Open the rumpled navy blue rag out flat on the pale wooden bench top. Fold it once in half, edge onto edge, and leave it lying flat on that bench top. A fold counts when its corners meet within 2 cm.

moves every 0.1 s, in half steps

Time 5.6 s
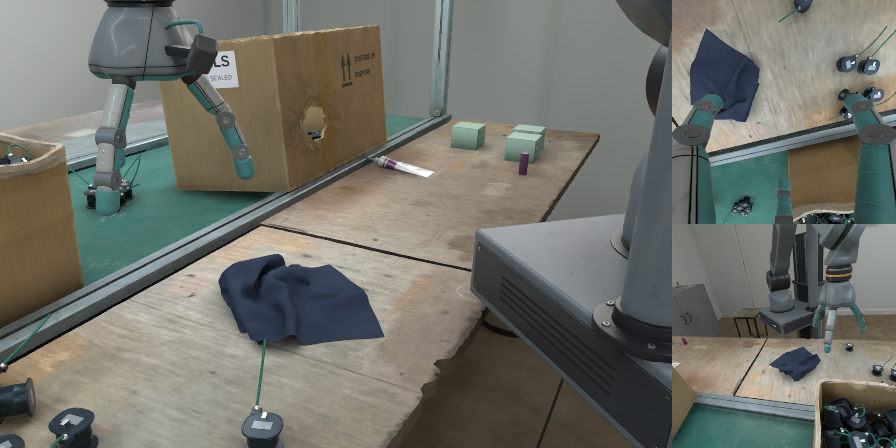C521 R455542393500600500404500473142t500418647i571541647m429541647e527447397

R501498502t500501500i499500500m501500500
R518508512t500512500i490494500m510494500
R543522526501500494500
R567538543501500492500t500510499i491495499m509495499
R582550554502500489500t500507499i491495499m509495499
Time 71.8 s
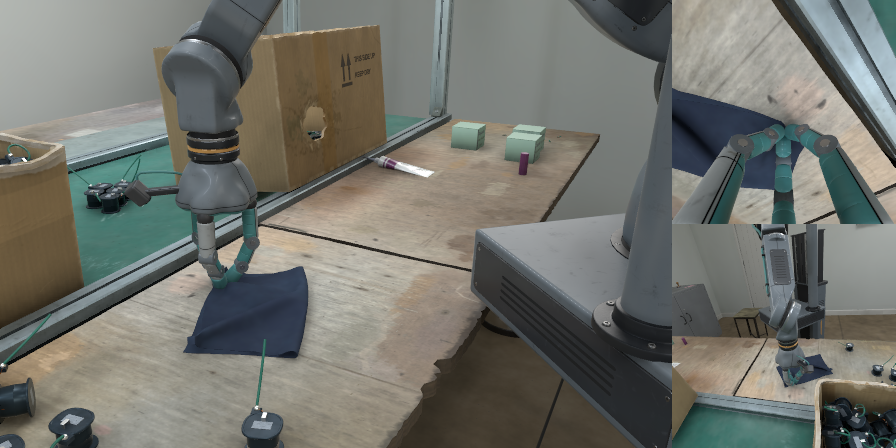C521 R461585427500600500519500598001t500493649i508505649m492504648e513464416

R503500500t500505498i494496497m505498498
Rt500509495i487492493m510495494
Rt500514493i481489489m515492490
Rt500517490i477487485m519490486
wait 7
Rt500516491
R501496502
R501488502
R502482506
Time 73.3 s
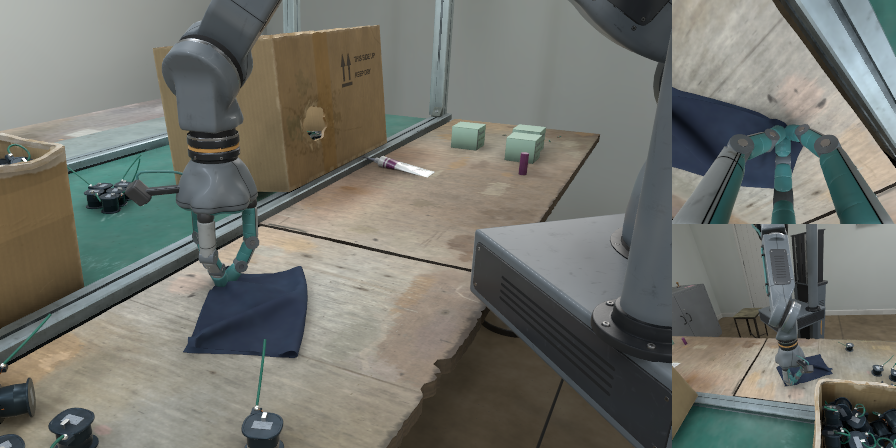C521 R462585427500600500519500598000t500494648i507505649m494502647e513464416

R501478512
R501482519
R501486526
R502494528
R503504525
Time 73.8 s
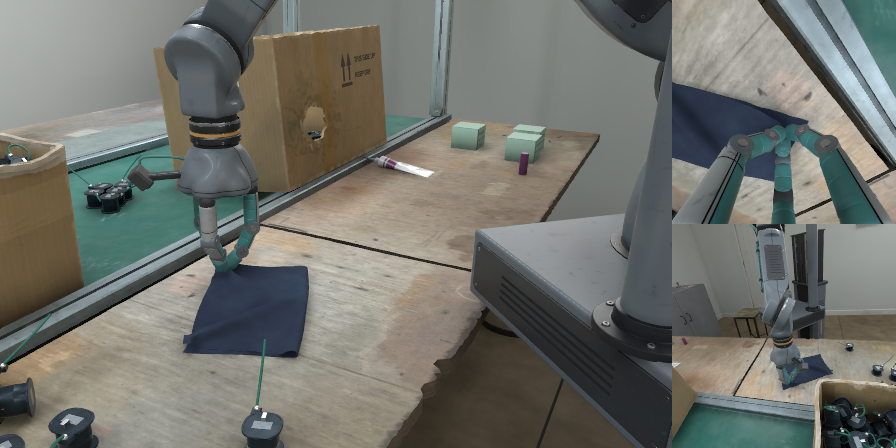C521 R462582432500600500519500598000t500494648i507505649m494502647e515462419

R501510519
R501508512
hold
hold
hold
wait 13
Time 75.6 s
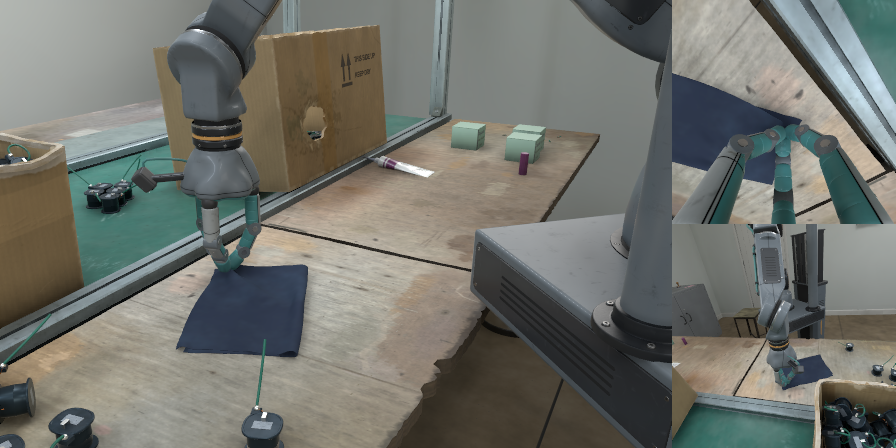C521 R462583434500600500519500598000t500494647i507505649m494502647e514464420

hold
hold
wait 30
R495498503501500502500
R490500507
R489504508
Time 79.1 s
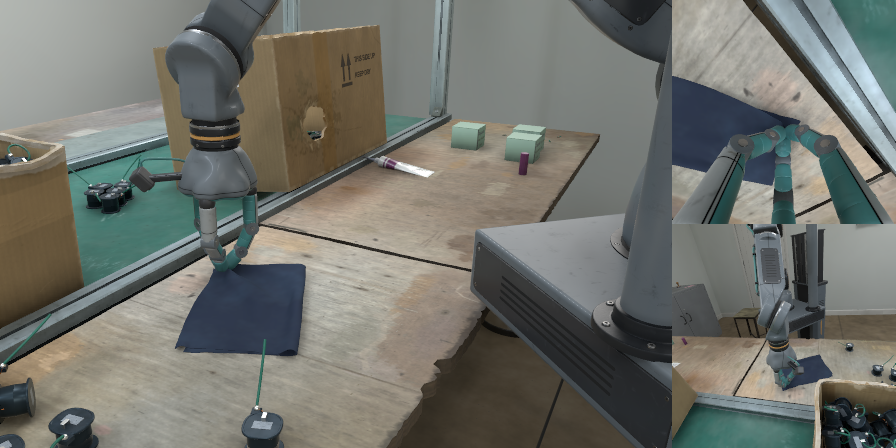C521 R460583435500600500519500598000t500494647i507505649m494502647e514464420

R492508506
R498508504
hold
R501500502
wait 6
Rm519490487
Rt500510494i484490489m514493491
Rt500499497i496497494m502500496
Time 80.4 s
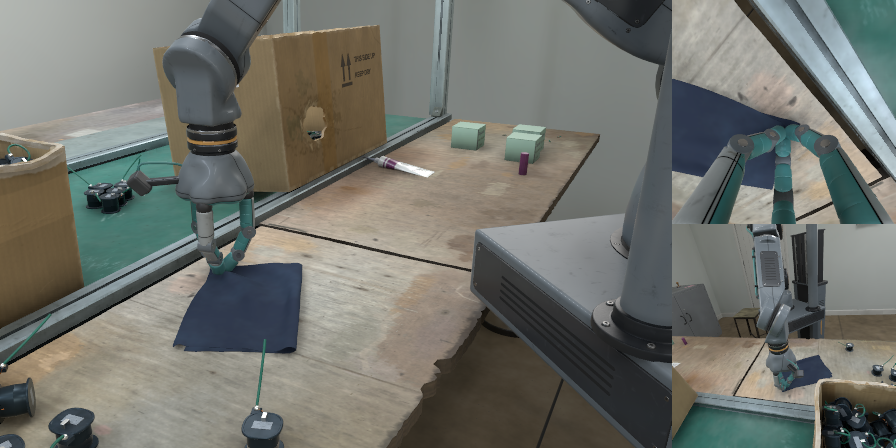C521 R459585435500600500519500598000t500494647i507506649m494502647e513466421

Rt500490499i506502497m493505499
Rt500489500i508503498m491506500
Rt500490501i508504500m491506501
Rt500496501i504502501m496503501
hold
Rt500501500
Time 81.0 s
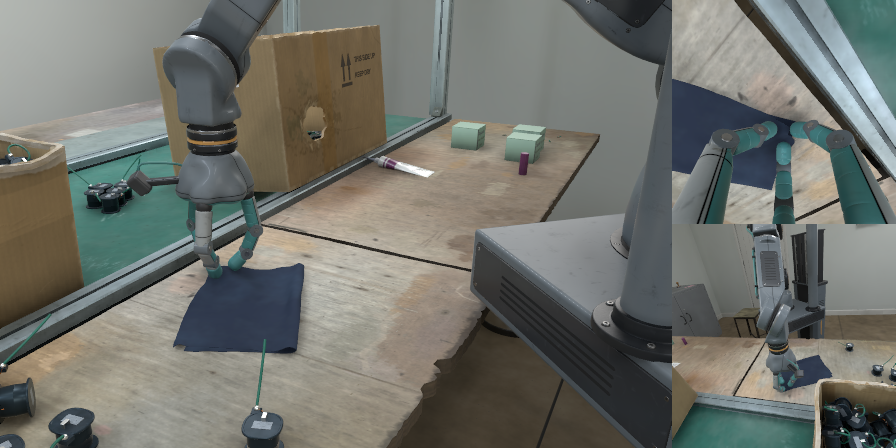C521 R459585435500600500519500598019t500482647i515508647m485509647e513466421

hold
hold
R503468498t500490500i509505500m491505500
R505438494t500479500i518511500m482510500
R515414480
R526408464
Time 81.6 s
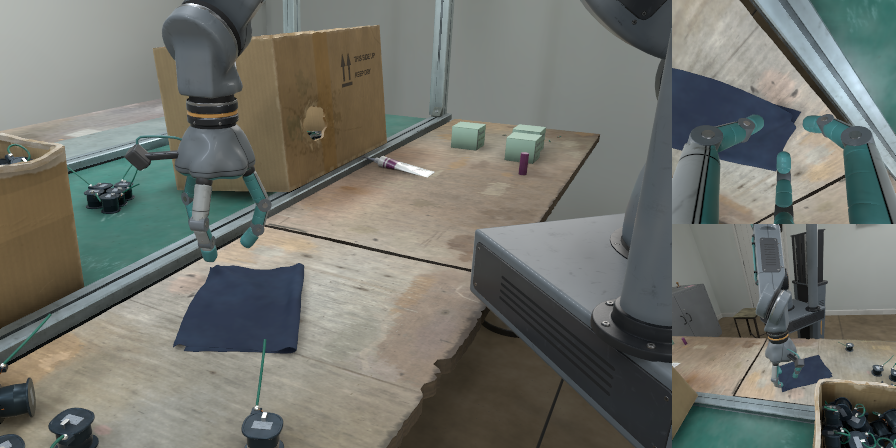C521 R461575433499600501519500598055t500464647i530518647m470517647e517460419

R536406450499500498500
R542408441
R543412436
R542416434
R537424437
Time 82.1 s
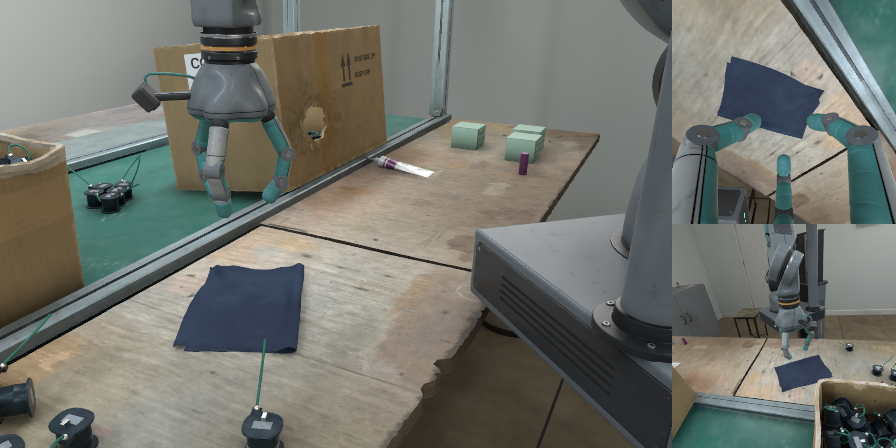C521 R469555420500600500519500598060t500462647i533519647m467519647e530446411

R531436444
R521458463
R512480482
hold
hold
hold
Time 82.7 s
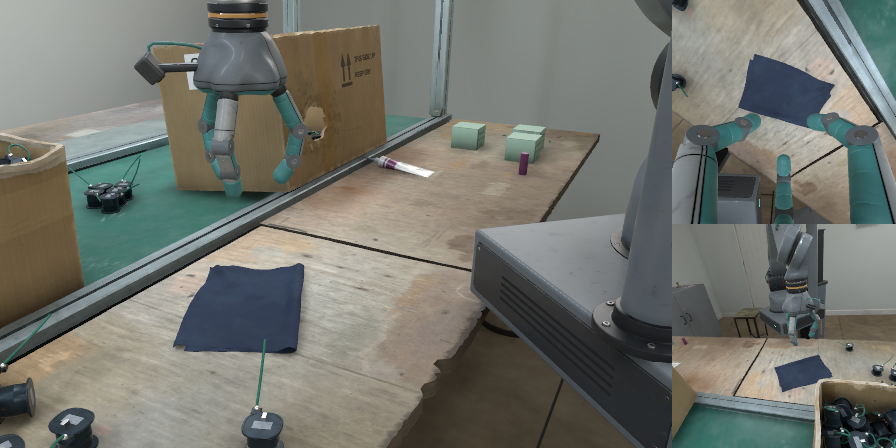C521 R472549414500600500519500598060t500462647i533519647m467519647e536440406

R493514515500522500500t500512500i490494500m511494500
R486532529500544500500
R478550542500564500500t500513500i489494500m511494500
R476560549500574500500t500512500i489493500m511494500
R474570553500582500500t500503499i497498499m504498499
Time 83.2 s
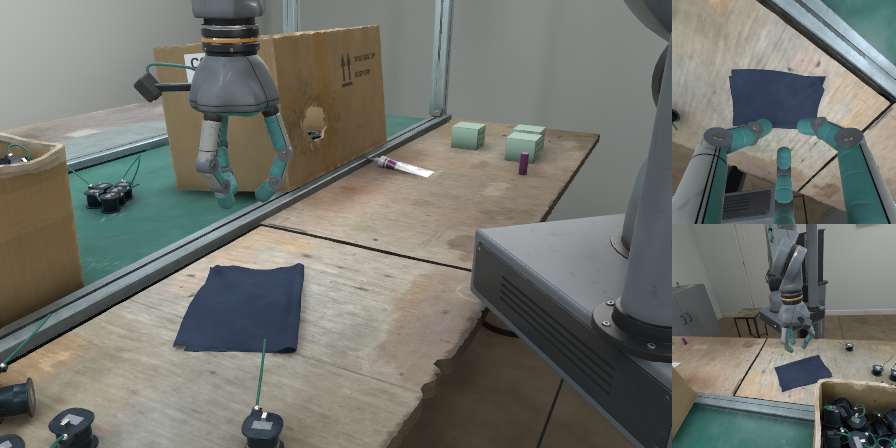C521 R469556420501600500550500587031t500478647i521512647m479512647e530445410

R472580554501586502500t500507497i491494496m510494496
R474586553501584502500t500502499i498499499m503498499
R476586549501578502500t500507498i492496497m508496497
R480582541501566502500t500509497i489494495m511494495
R484574533501554502500t500500502i500500502m499501502
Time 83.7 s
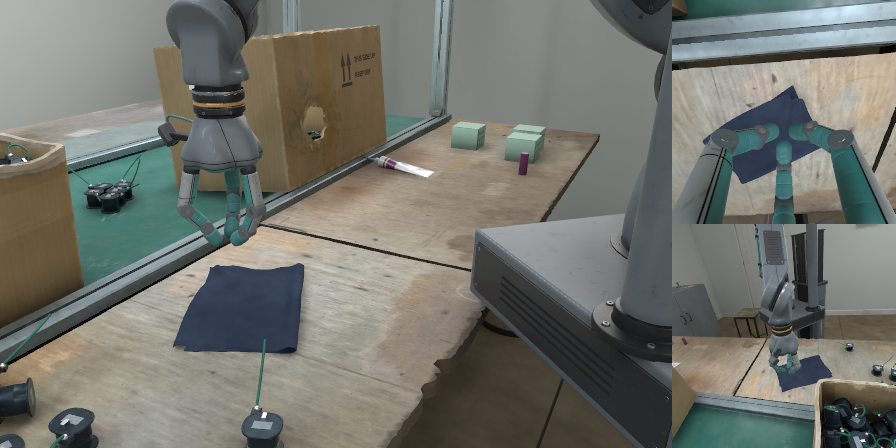C521 R463575431501600500591499542009t500487644i511506643m490506643e518458417

R491550521501534502500t500499501i501500501m500500501
Rt500495503i506503504m493504504
hold
Rt500498501
hold
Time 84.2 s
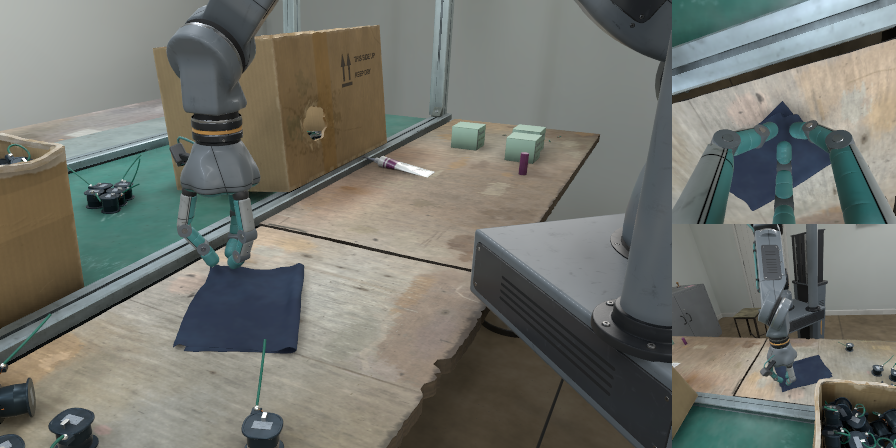C521 R462581434500600500596500528017t500483647i514508646m486508646e515462420

R502498499500498500500t500494500i505503500m495503500
R507496495498482501500t500483500i515509500m485508500
R511496492498462501500m486508500
R514494488498444501500
R517496486500434500500
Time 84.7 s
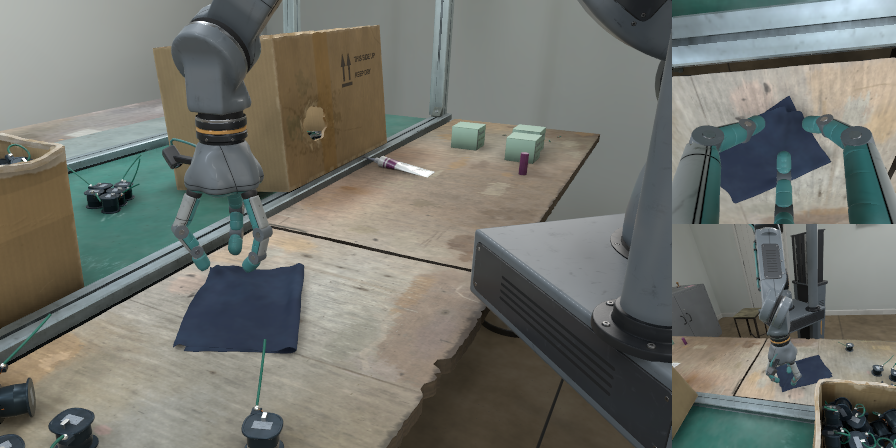C521 R463581432500600500587500550050t500467647i529517647m472516647e516461419

R518496485500428500500
R520498483500424500500
R518500485500424500500
R520504483500426500500
R518508485500430500500
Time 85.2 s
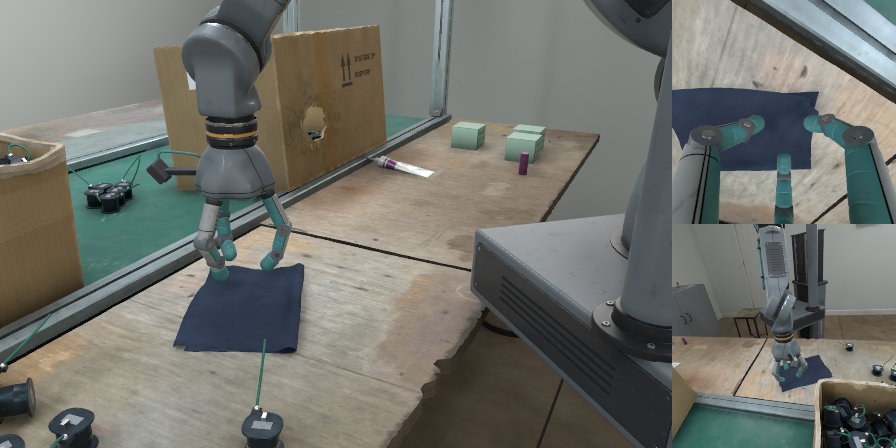C521 R467582428500600500546500589052t500466647i529517647m471517647e517459417

R517512486500438500500
R510508490500460500500
R507504495500480500500
hold
hold
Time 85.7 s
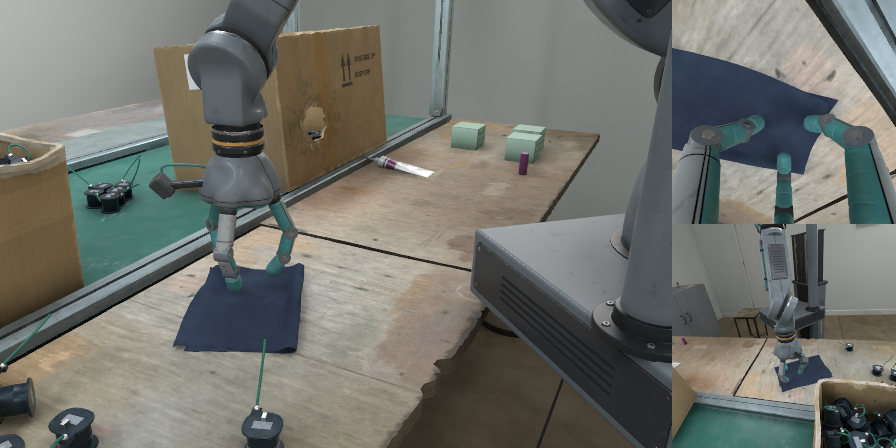C521 R469583427500600500524500597052t500466647i529517647m471517647e517459416

hold
R501500502
R501506502
R503510500
R502512499
R502512499
R500512500
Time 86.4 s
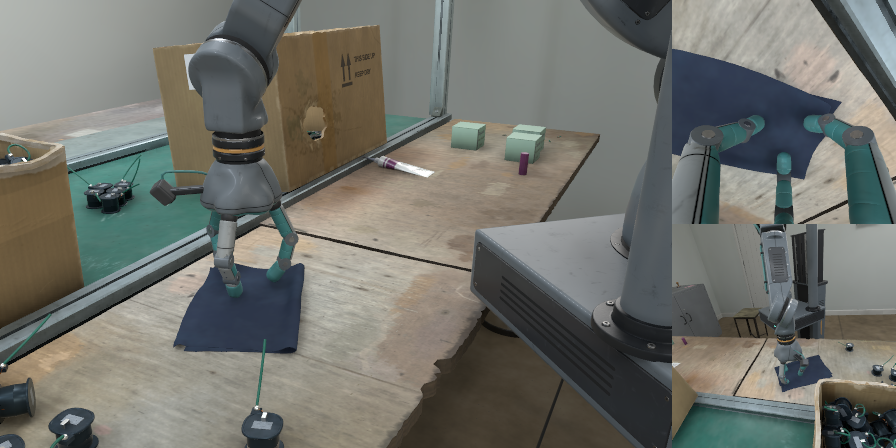C521 R469585427500600500524500597052t500466647i529517647m471517647e516460416

R501512502
R503498500
hold
hold
hold
hold
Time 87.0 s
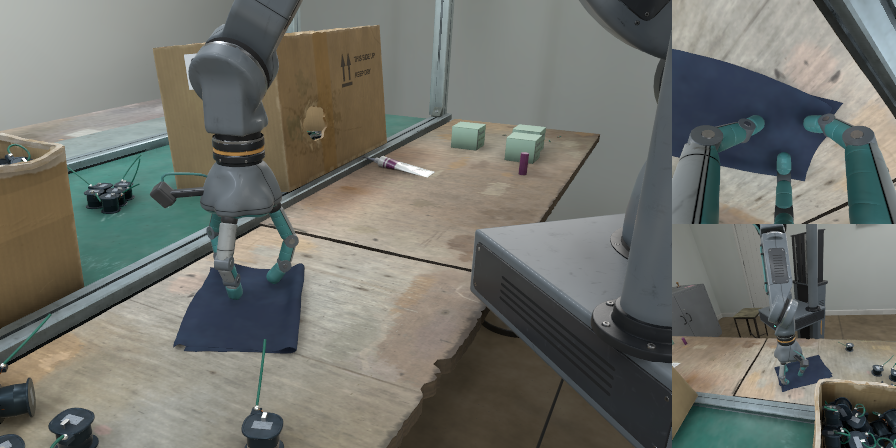C521 R469586427500600500524500597052t500466647i529517646m471517647e516461416

hold
Ri495497500
Ri497498501
Ri497498501
Ri497498501
Ri497498501
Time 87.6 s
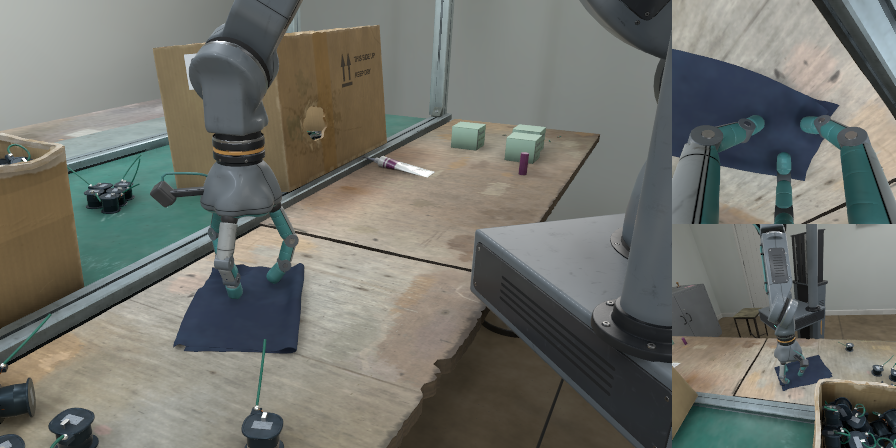C521 R469586427500600500524500597049t500466647i525515647m471517647e516460416

Ri496498501
Ri496498501
hold
Ri496498501
Ri496498501
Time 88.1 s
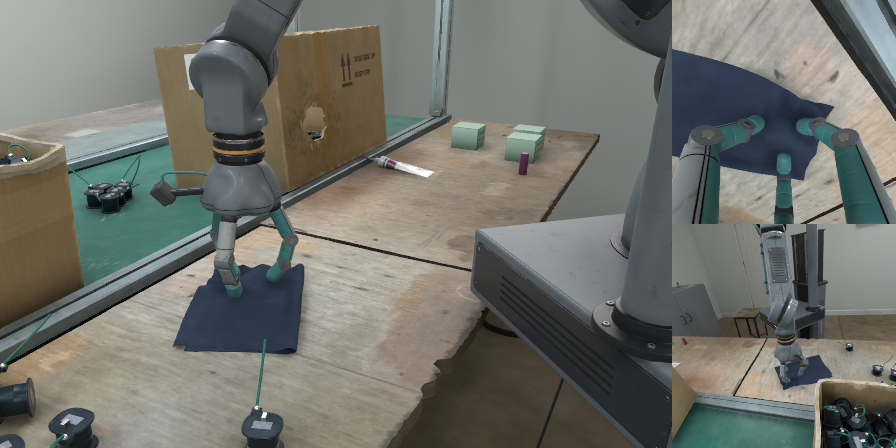C521 R469585427500600500524500597046t500466647i521512649m471517647e516460416

hold
Ri496498501
Ri496498500
Ri496497500
Ri495497499
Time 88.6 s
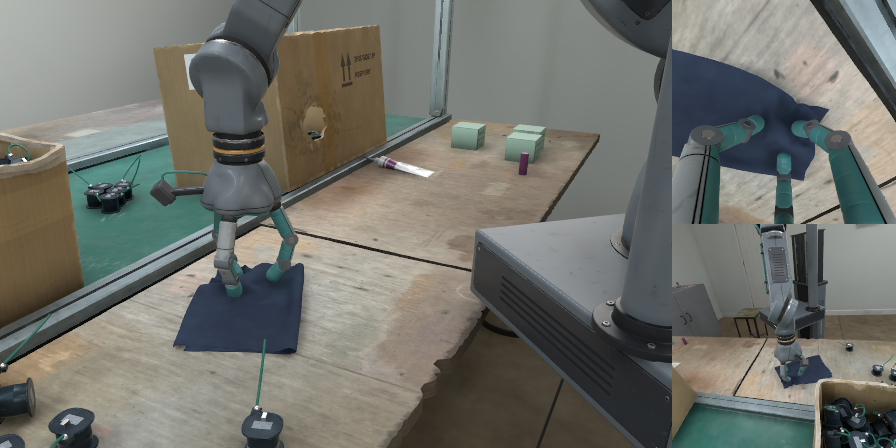C521 R469585427500600500524500597041t500466647i515509649m471517647e516460416

Ri495497499
Ri495497499
Ri495497499
Ri495497499
hold
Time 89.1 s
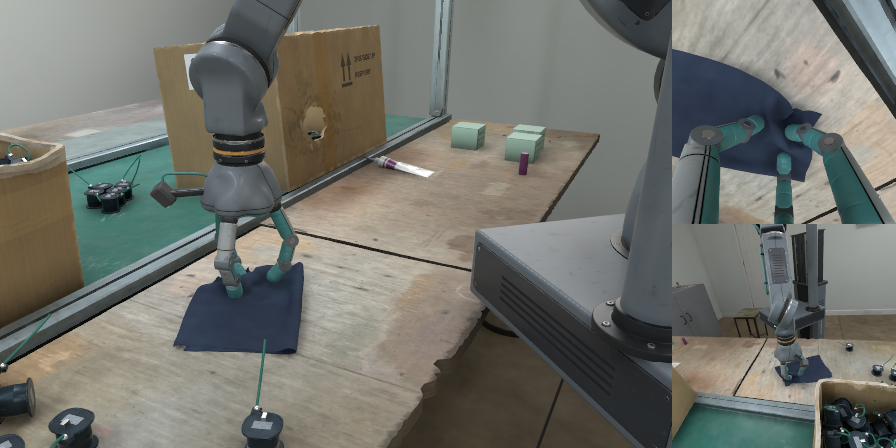C521 R469586427500600500524500597036t500466647i508505647m471517647e516460416

hold
hold
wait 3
Ri504502500
hold
hold
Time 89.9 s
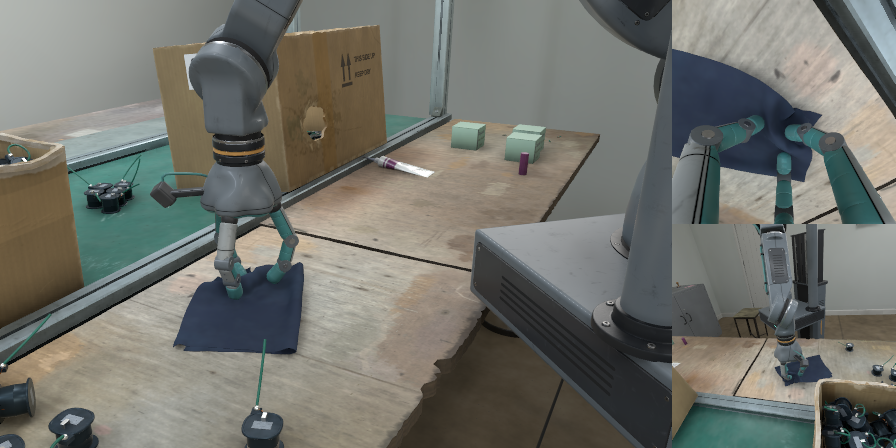C521 R469586427500600500524500597036t500466647i509505646m471517647e516460416

Ri504502500
hold
Ri504502500
Ri504502500
hold
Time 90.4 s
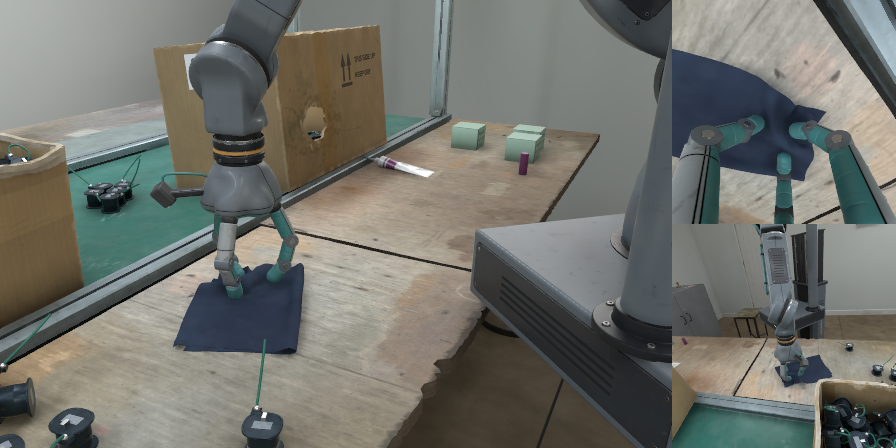C521 R469586427500600500524500597040t500466647i514508646m471517647e516460416

Ri504502499
Ri503502499
Ri503502499
Ri505503500
Ri505503501
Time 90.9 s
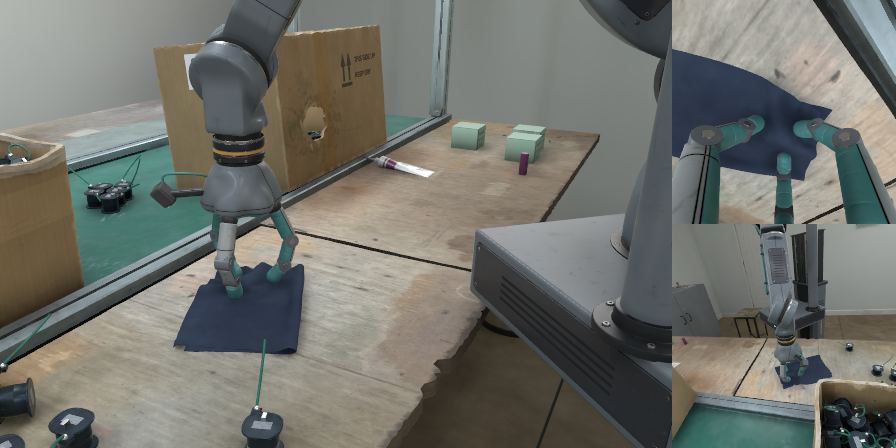C521 R469586427500600500524500597044t500466647i519511645m471517647e516460416

Ri506503501
R500500503493500493500i506504501
R500500503485500486500i506503501
R496500505485500486500i506503501
R493502507i506504501
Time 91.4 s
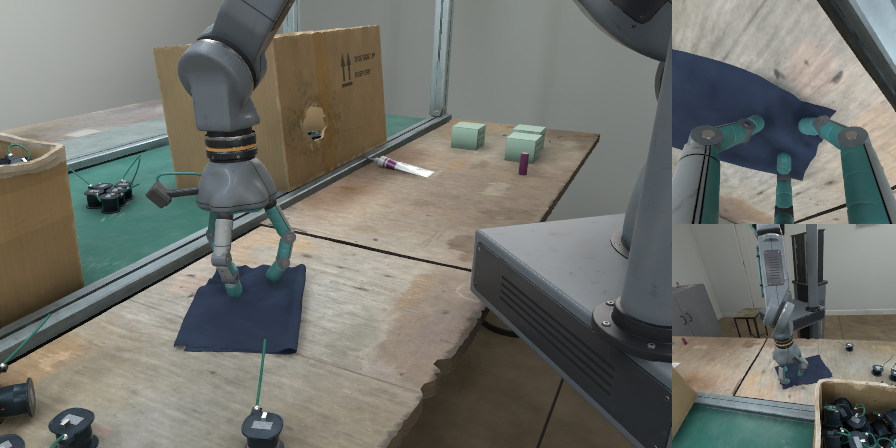C521 R469586427506600494524504597048t500466647i524514646m471517647e515463419

R491502509i507504501
R501498502500500500500
hold
R507498495
hold
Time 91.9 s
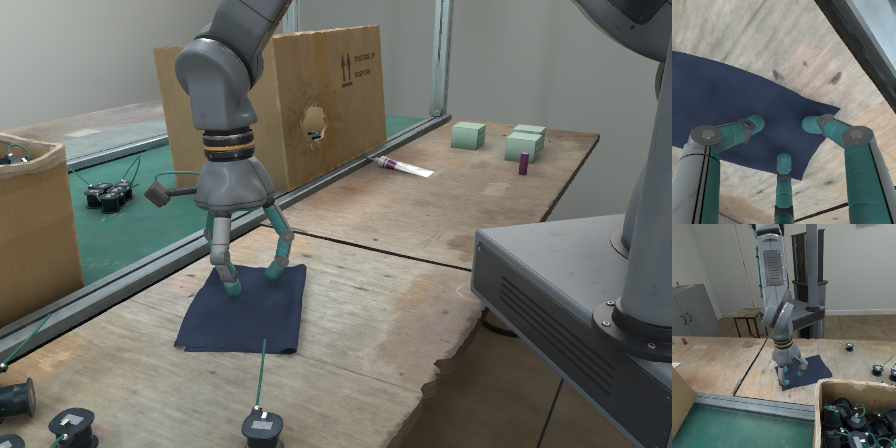C521 R468585427507600493524505597051t500466647i528516645m471517647e514463419

hold
R501498502t500499500m499501500
R501484502500508500500t500498500i504502501m498501500
R501472504497516500500
R493470515496530498500
R486478525496542498500i500501500
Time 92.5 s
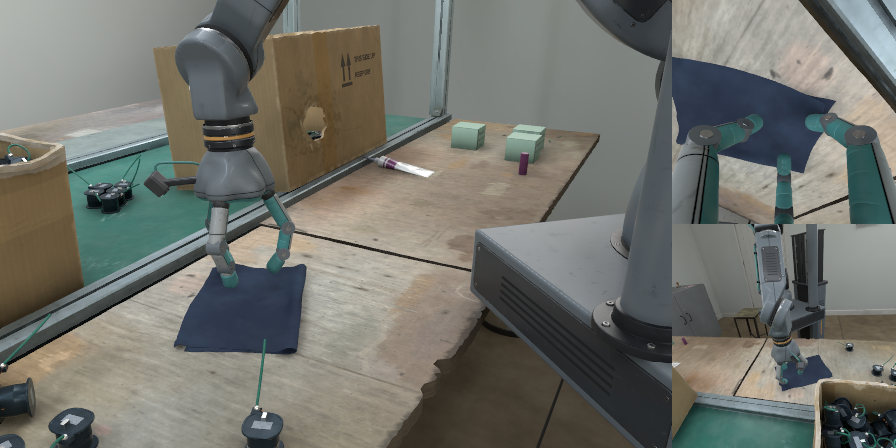C521 R468582428507599492533506594056t500464647i532518646m469518647e516462420

R478490535496552498500
R478496538496552498500i499500500
R484512533496540498500
R491524521499524498500
R495524511499512498500
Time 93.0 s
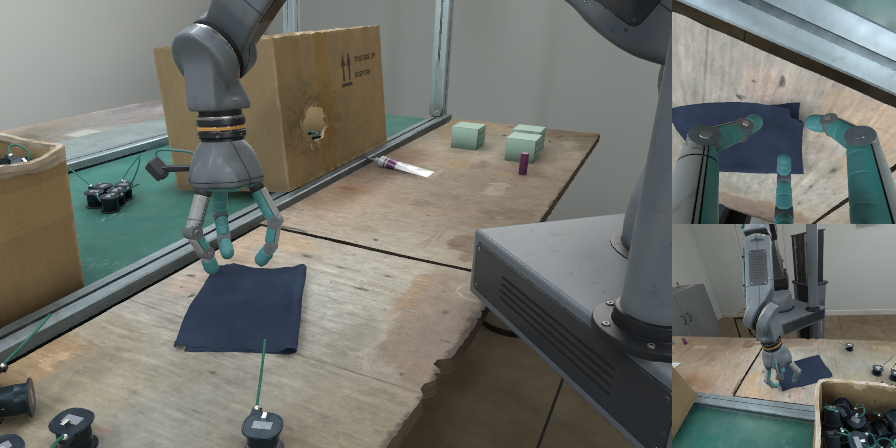C521 R464583435505599487561507579056t500464647i531518646m469518647e514466425

R500512503
hold
hold
hold
hold
R505498494
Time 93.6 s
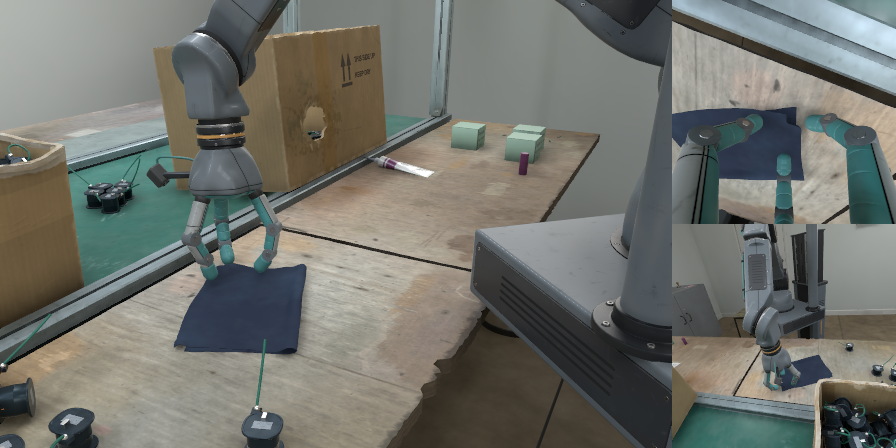C521 R463585435506599487563507577056t500464647i531518646m469518647e513467426

R511498488
R511496485
R511494485
R508490487
R506486488
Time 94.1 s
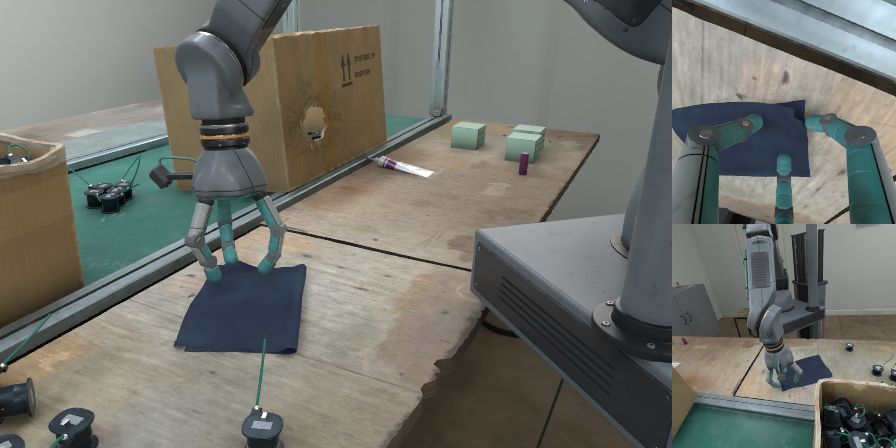C521 R465584432505599487563507577056t500464647i531518646m469518647e514465424

R506482491
R504480492
R503480493
R503480493
hold
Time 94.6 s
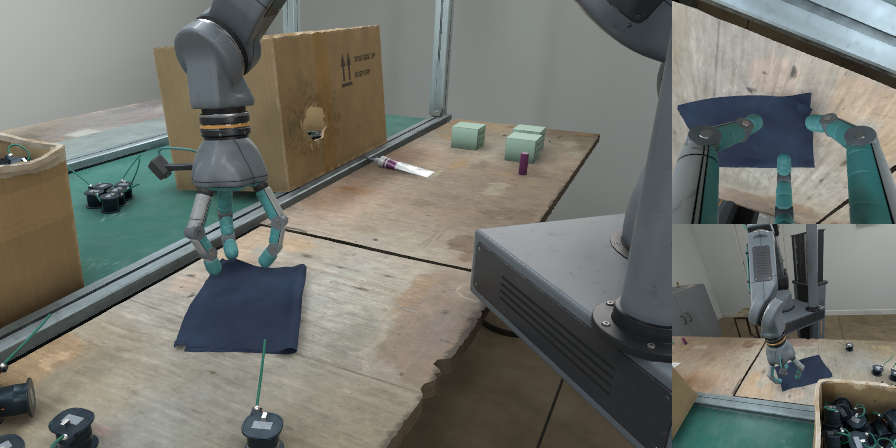C521 R466580430505599487563507577056t500464647i531518646m469518647e516462423

hold
R503496500
hold
hold
hold
hold
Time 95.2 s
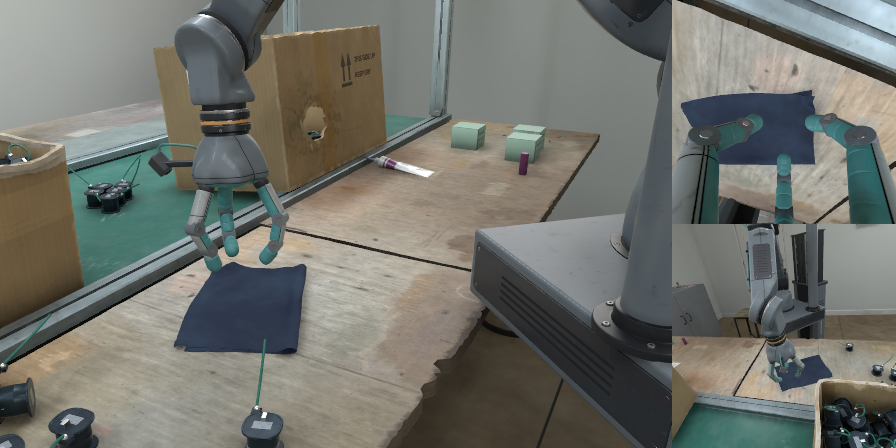C521 R466579430505599487563507577056t500464647i531518646m469518647e516462422

hold
R502472499501496502500t500493500i506503500m494503500
R502442496504490502500t500483500i515508500m485508500
R506416491506484505500m486508500
R508408484508482504500
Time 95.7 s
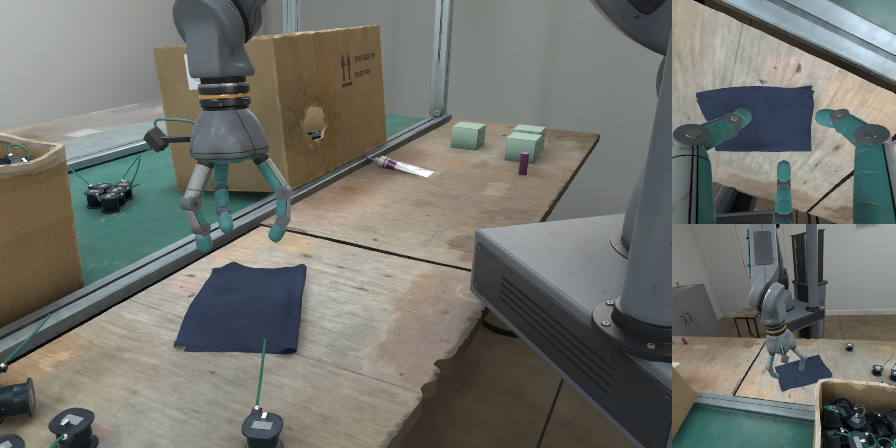C521 R466570429504599490558506581085t500449647i543525647m456525647e520457420

R515404477508478504500
R520404469508476504500
R524408458509474506500
R528416453509472506500
R531426451509474506500
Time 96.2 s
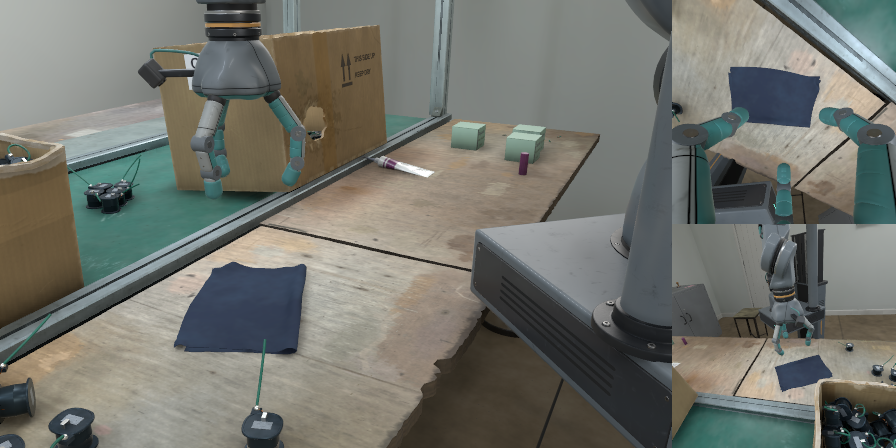C521 R471550421501600497541502591089t500447647i545526646m454526647e533444412

R529438455508476504500
R522460469507484503500
hold
hold
R500498500
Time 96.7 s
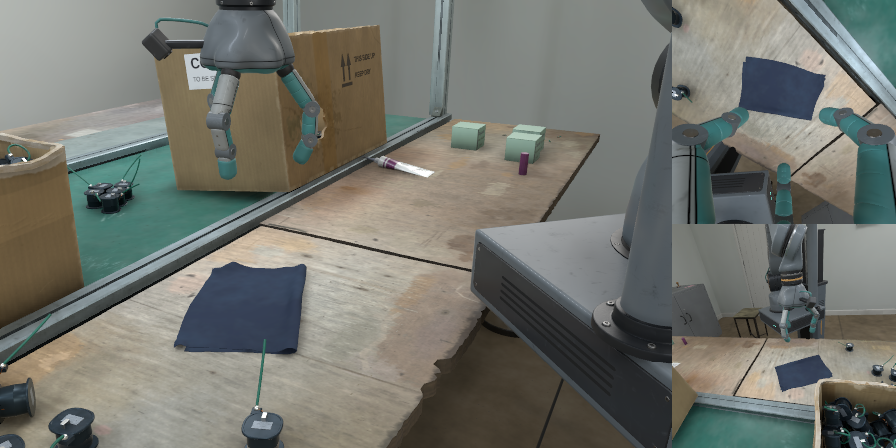C521 R474544416499600501533500595089t500447647i545526646m454526647e540438407

hold
hold
hold
hold
hold
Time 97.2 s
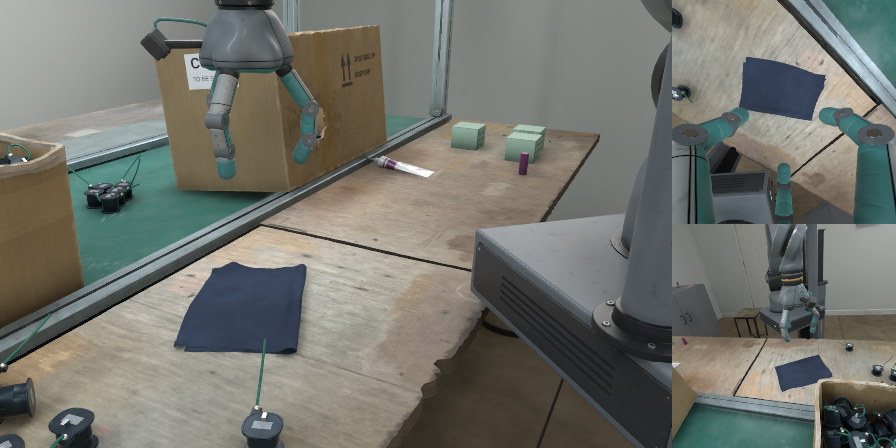C521 R474544416499600501533500595089t500447647i545526646m454526647e540438407

hold
hold
hold
hold
hold
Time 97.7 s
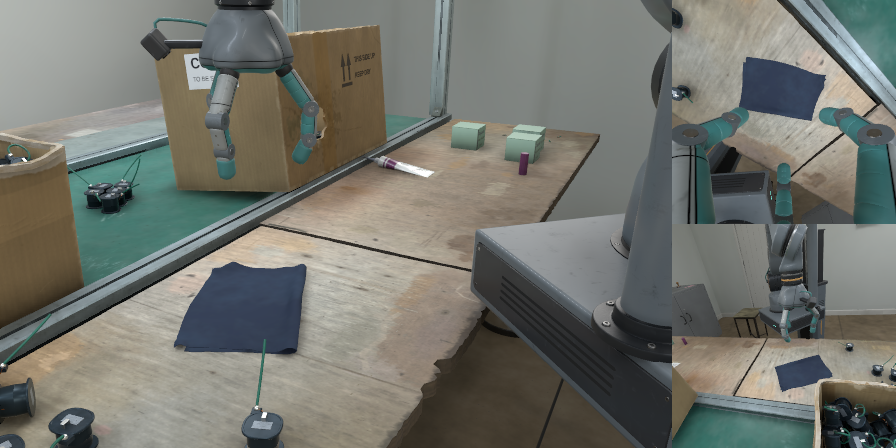C521 R474544416499600501533500595089t500447647i545526646m454526647e540438407

done
